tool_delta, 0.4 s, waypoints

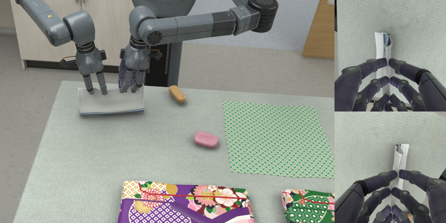R -178 899 1152, 17 98 5, -27 0 96, 0, tips 22 6 172, 22 25 174, -22 10 178, -22 -9 178. L -72 900 1181, -17 99 -4, 26 1 -97, 0, tips 22 4 176, 22 -14 176, -22 -10 178, -22 8 177. Camera 1034, 5 65 76, 100 -8 0

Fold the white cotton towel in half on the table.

R508448544501500500500t500523483i500461481m500447462r500552462 L508552544499500500501t501466477i500546469m500551464r500452465
